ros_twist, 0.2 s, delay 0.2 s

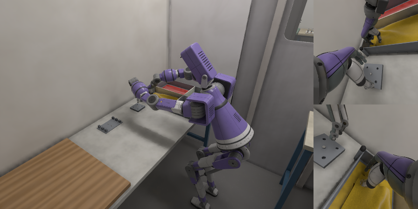R 712 -103 845, -12 0 -99, 99 5 -12, 18, tips 15 24 124, 15 70 125, 6 43 74, -10 40 66. L 700 67 904, -6 8 -99, -58 81 10, 70, tips 15 -4 125, 21 -89 125, 4 -89 125, -13 -90 122. Base. Camera -335 1154 1760, 52 -68 -52, -80 -60 -2

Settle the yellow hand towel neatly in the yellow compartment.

right_twist: {linear: {x: 0.003, y: -0.025, z: 0.048}, angular: {x: 0.00, y: 0.00, z: 0.00}}
right_gripper: {position: 0.024}
right_thumb: {thumb_x: 0.000, thumb_y: -0.006, thumb_z: 0.000}
right_index: {index_x: 0.000, index_y: 0.006, index_z: 0.000}
right_middle: {middle_x: 0.000, middle_y: 0.000, middle_z: 0.000}
right_ring: {ring_x: 0.000, ring_y: 0.000, ring_z: 0.000}
left_twist: {linear: {x: 0.000, y: 0.000, z: 0.000}, angular: {x: 0.00, y: 0.00, z: 0.00}}
left_gripper: {position: 0.070}
left_thumb: {thumb_x: 0.000, thumb_y: 0.000, thumb_z: 0.000}
left_index: {index_x: 0.000, index_y: 0.000, index_z: 0.000}
left_middle: {middle_x: 0.000, middle_y: 0.000, middle_z: 0.000}
left_ring: {ring_x: 0.000, ring_y: 0.000, ring_z: 0.000}
cmd_vel: {linear: {x: 0.000, y: 0.000}, angular: {z: 0.00}}
